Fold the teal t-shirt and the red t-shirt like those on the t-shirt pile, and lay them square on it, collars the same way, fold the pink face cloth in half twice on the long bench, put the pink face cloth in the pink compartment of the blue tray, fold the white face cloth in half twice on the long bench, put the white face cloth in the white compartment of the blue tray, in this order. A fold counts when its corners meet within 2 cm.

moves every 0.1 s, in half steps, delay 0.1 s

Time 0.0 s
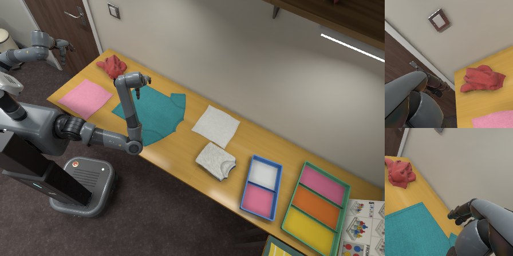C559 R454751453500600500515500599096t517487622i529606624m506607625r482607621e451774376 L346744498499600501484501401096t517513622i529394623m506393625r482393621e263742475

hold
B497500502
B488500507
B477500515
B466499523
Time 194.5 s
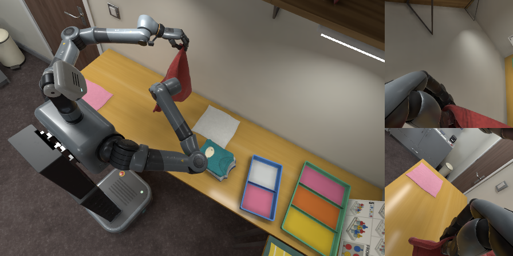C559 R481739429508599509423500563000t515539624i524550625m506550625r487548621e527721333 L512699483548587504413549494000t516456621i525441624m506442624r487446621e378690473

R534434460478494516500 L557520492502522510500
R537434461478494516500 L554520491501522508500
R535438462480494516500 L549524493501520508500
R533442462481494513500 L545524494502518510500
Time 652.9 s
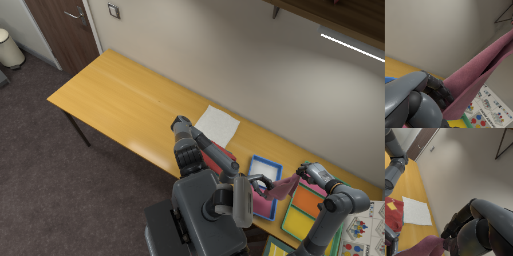C559 R641712321501597526467476591000t515546621i524557625m506551623r487549621e631741237 L627767316568518429428501431042t517482624i526424625m506424625r485423621e513748394

L507504491t500499500i500501500m500501500r500501500
hold
hold
L500498500
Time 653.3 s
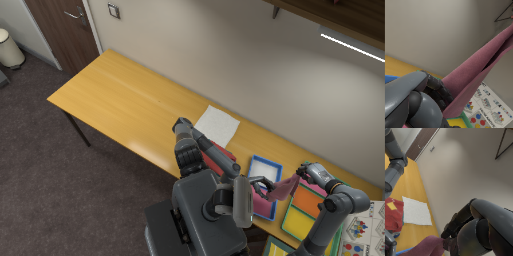C559 R641712321501597526467476591000t515546621i524557625m506551623r487549621e631741237 L629768314568518429428500431039t517481624i526426625m506425625r485426621e515750393

Lt500498500i500502500m500501500r500504500
Lt501490498i500506499m500503499r501506500
Lt500497500i500502500m500501500r500503500
Lt501490498i500506499m500504499r500504500
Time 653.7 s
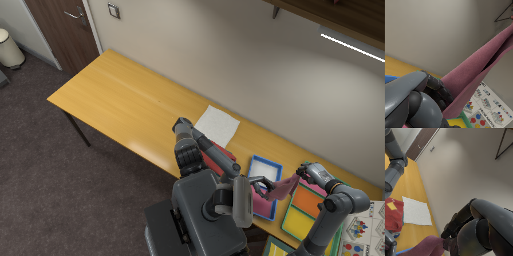C559 R641712321501597526467476591000t515546621i524557625m506551623r487549621e631741237 L629768314568518429428500431035t517478623i526428625m506426624r485428621e515750393

Lt500502501i500501500m500502500
L500500500t500499501i500503500m500504500
Lt499502501i500499501m500499501r500502500
Lt501486497i499507499m500503500r500503500
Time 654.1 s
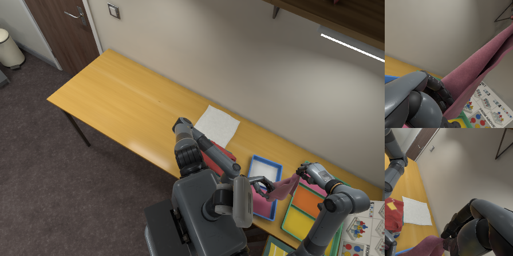C559 R641712321501597526467476591000t515546621i524557625m506551623r487549621e631741237 L629768314568518429428501431028t517475623i526431624m506429624r486432621e515750393

Lt500499500i500501500m500502500r500500499
L500500500t500494499i500504499m500503499r500503500
Lt501488497i499508498m500505499r500504500
L501502502t500499501i500503501m500504501
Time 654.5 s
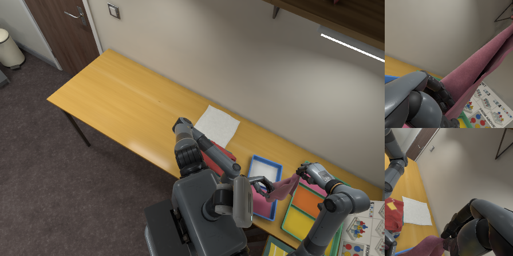C559 R641712321501597526467476591000t515546621i524557625m506551623r487549621e631741237 L629768314568518429428501431020t517469623i525435624m506432624r486434621e515750393

Li500501501m500503501
Lt499507502i500497501r500501500
Lt501489497i499507498m500504499r500504500
Lt500501500i500501500m500502500r500500499
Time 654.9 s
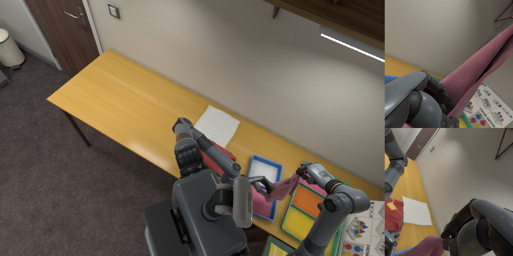C559 R641712321501597526467476591000t515546621i524557625m506551623r487549621e631741237 L629768314568518429428501431014t517468623i525438624m506436625r486438621e515750393

Lt500498501i500503501m500505500r500504500
L503498501i500501501m500505500
Lt499498501i500504500m500505500r500504500
Lt500495500i499506500m500505500r500505500
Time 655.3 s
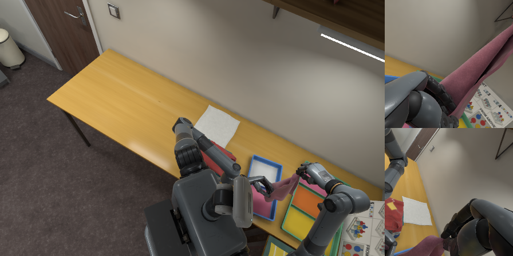C559 R641712321501597526467476591000t515546621i524557625m506551623r487549621e631741237 L629768314568518429428500431007t517465624i525441625m506441625r486442621e515750393

L498500501t500494500m500505500r500505500
Lt500494500i499506500m500505500r500505500
Lt500492499i499507498m500506499r500505500
Lt500496499i499508498m500507499r500505500
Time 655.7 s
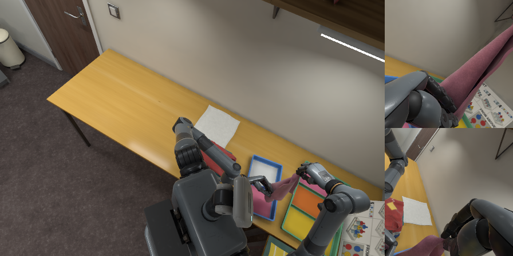C559 R641712321501597526467476591000t515546621i524557625m506551623r487549621e631741237 L629768315568518429428501431001t517463625i524445626m506445625r487447621e515750393

Lt501487496i499508497m500504498
Lt503472489i499517493m500508495
Lt505459480i498523489m500511493
Lt506456477i498526488m500513493
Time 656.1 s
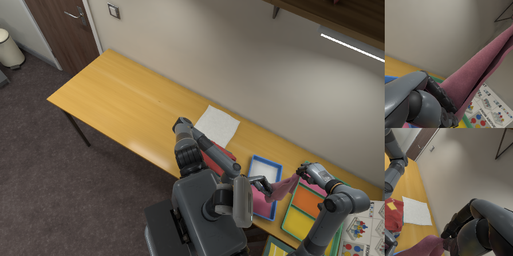C559 R641712321501597526467476591000t515546621i524557625m506551623r487549621e631741237 L629768315568518429428501431000t517462625i524447626m506447626r487452621e515750393

hold
Li498526487
hold
Lt509466480
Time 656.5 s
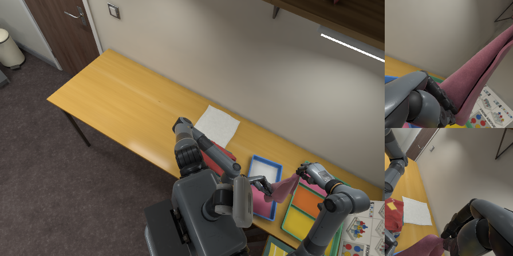C559 R641712321501597526467476591000t515546621i524557625m506551623r487549621e631741237 L629768315568518429428501431000t513453622i524450625m506448625r487452621e515750393

hold
Lm500514492
hold
hold
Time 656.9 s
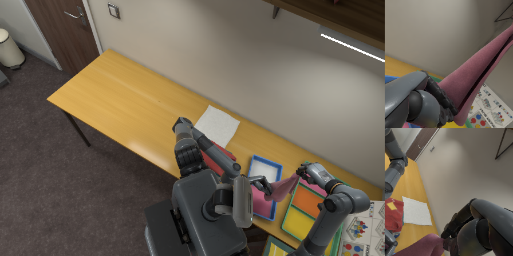C559 R641712321501597526467476591000t515546621i524557625m506551623r487549621e631741237 L629768315568518429428500431000t513453622i524449625m506447626r487452621e515750393

hold
hold
hold
hold
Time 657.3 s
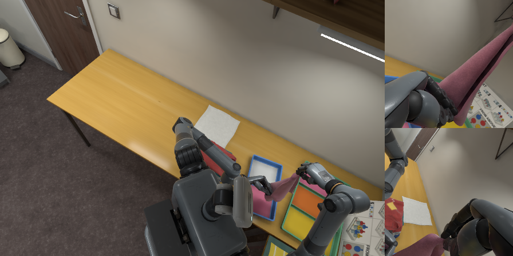C559 R641712321501597526467476591000t515546621i524557625m506551623r487549621e631741237 L629768315568518429428500431000t513453622i524449625m506447626r487452621e515750393

hold
hold
hold
hold
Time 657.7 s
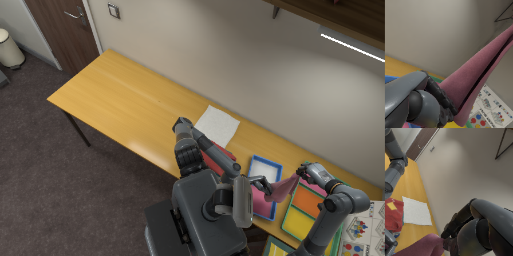C559 R641712321501597526467476591000t515546621i524557625m506551623r487549621e631741237 L629768315568518429428500431000t513453622i524449625m506447626r487452621e515750393

hold
hold
hold
hold
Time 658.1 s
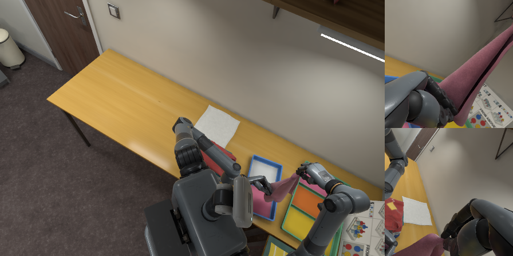C559 R641712321501597526467476591000t515546621i524557625m506551623r487549621e631741237 L629768315568518429428500431000t513453622i524449625m506447626r487452621e515750393

hold
hold
hold
hold
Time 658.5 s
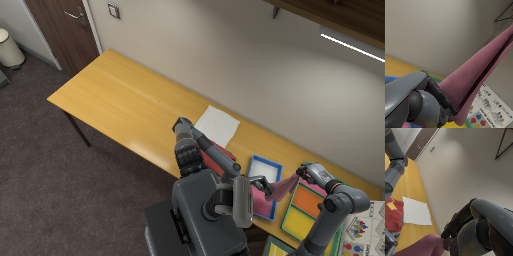C559 R641712321501597526467476591000t515546621i524557625m506551623r487549621e631741237 L629768315568518429428500431000t513453622i524449625m506447626r487452621e515750393

hold
hold
hold
hold
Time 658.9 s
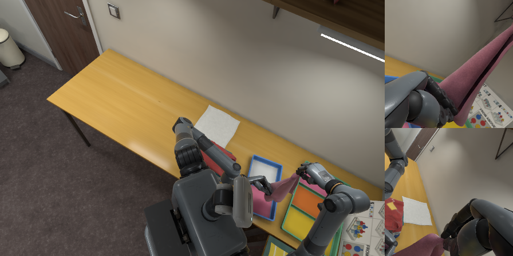C559 R641712321501597526467476591000t515546621i524557625m506551623r487549621e631741237 L629768315568518429428500431000t513453622i524449625m506447626r487452621e515750393

hold
hold
hold
hold
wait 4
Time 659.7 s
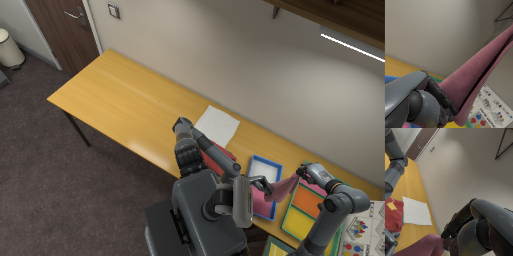C559 R641712321501597526467476591000t515546621i524557625m506551623r487549621e631741237 L629768315568518429428500431000t513453622i524449625m506447626r487452621e515750393

hold
hold
hold
hold
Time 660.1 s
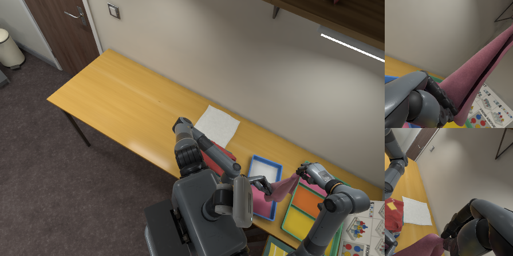C559 R641712321501597526467476591000t515546621i524557625m506551623r487549621e631741237 L629768315568518429428500431000t513453622i524449625m506447626r487452621e515750393

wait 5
R502500499498502501500 L501498504
R502500499498504501500 L503498509500504500500
R504500501501506502500 L506498517500508500500
R506502500501510502500 L508498523500512500500
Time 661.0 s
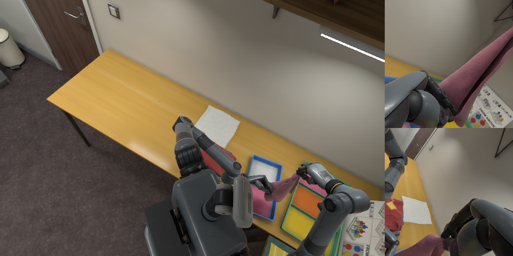C559 R641712321501597525469476592000t515546621i524557625m506551623r487549621e632741237 L630768316567518428426501432000t513453622i524449625m506447626r487452621e515749394

R508502499499512503500 L510494528501516502500
R508500499499514503500 L512492532503520501500
R510500498499514504500 L512492538503520501500e510438528
R512502498499516504500 L513492542502520499500e512438526
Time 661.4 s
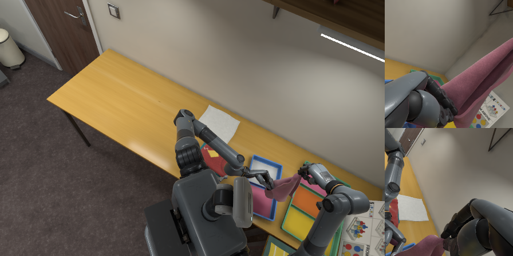C559 R643712321501597525478476594000t515546621i524557625m506551623r487549621e631741236 L632767322557519420419500442000t513453622i524450625m506447626r487452621e516740399

R512502498499516504500 L513492542502522499500e509446520
R512504498499516503500 L513492540501522502500
R512504498499516503500 L512492538501520502500
R512504498499514504500 L514492538503520501500
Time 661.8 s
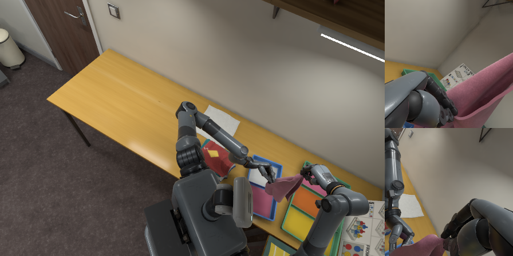C559 R646713320501597524490476597000t515546621i524557625m506551623r487549621e631742235 L634765330544520412410500455000t513453622i524450625m506447626r487452621e518729403

R510502498501512504500 L512494532503518501500
R508502499501512502500 L510494526502514499500e495508498
R506502500 L507496519500508500500e492516495
R504500499500504500500 L502498512500504500500e494512496
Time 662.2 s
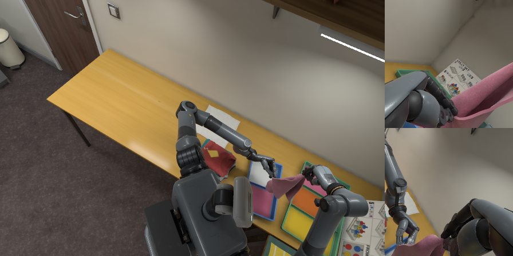C559 R648713320501597524499476597000t515546621i524557625m506551623r487549621e631743234 L636764336533521408406501466000t513453622i524450625m506447626r487452621e518728403

L500500506500502500500
L501500502
hold
hold
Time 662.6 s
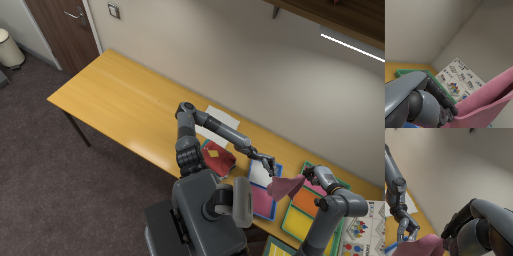C559 R648713320501597524500476597000t515546621i524557625m506551623r487549621e631743233 L636764338531521407405500468000t513453622i524450625m506447626r487452621e517729403

hold
hold
hold
hold
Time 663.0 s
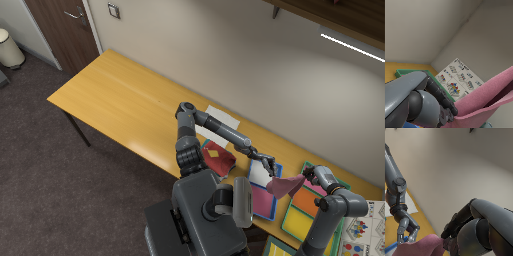C559 R648713320501597524500476597000t515546621i524557625m506551623r487549621e631743233 L636764338532521408405500468000t513453622i524450625m506447626r487452621e517729403

R500500500
hold
hold
hold
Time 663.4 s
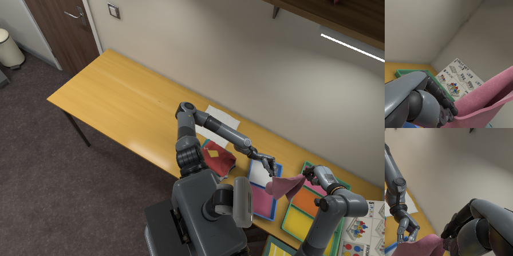C559 R648713320501597524500476597000t515546621i524557625m506551623r487549621e631743233 L636764338532521408405500468000t513453622i524450625m506447626r487452621e517729403

hold
hold
hold
hold
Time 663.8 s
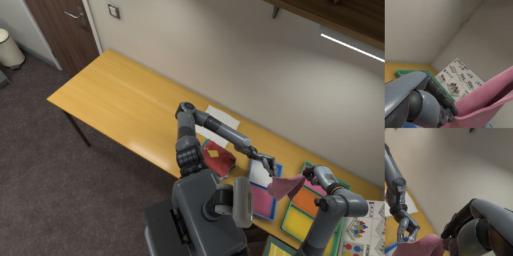C559 R648713320501597524500476597000t515546621i524557625m506551623r487549621e631743233 L636764338532521408405500468000t513453622i524450625m506447626r487452621e517729403

hold
hold
hold
hold
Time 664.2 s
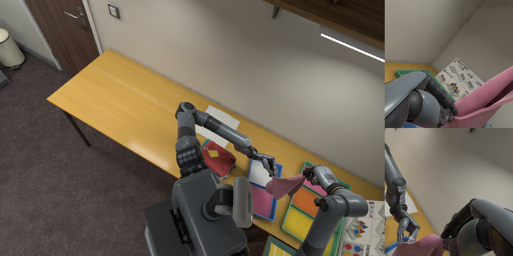C559 R648713320501597524500476597000t515546621i524557625m506551623r487549621e631743233 L636764338532521408405500468000t513453622i524450625m506447626r487452621e517729403

hold
hold
hold
hold
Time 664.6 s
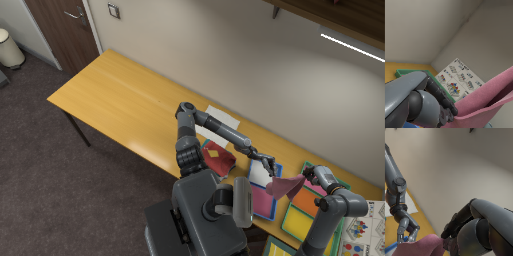C559 R648713320501597524500476597000t515546621i524557625m506551623r487549621e631743233 L636764338532521408405500468000t513453622i524450625m506447626r487452621e517729403

hold
hold
hold
hold
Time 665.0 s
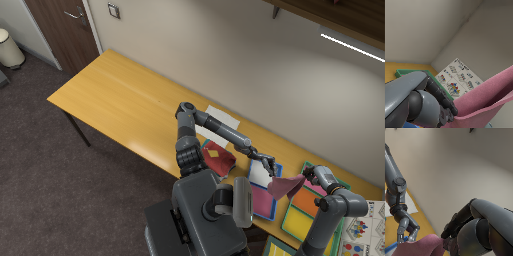C559 R648713320501597524500476597000t515546621i524557625m506551623r487549621e631743233 L636764338532521408405500468000t513453622i524450625m506447626r487452621e517729403

hold
hold
hold
hold
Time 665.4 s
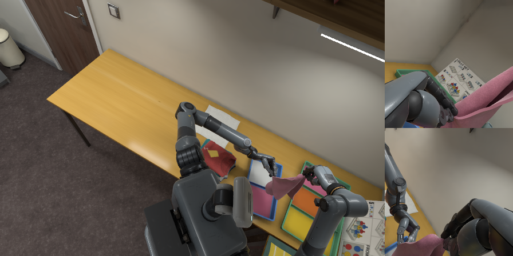C559 R648713320501597524500476597000t515546621i524557625m506551623r487549621e631743233 L636764338532521408405500468000t513453622i524450625m506447626r487452621e517729403

hold
hold
hold
hold
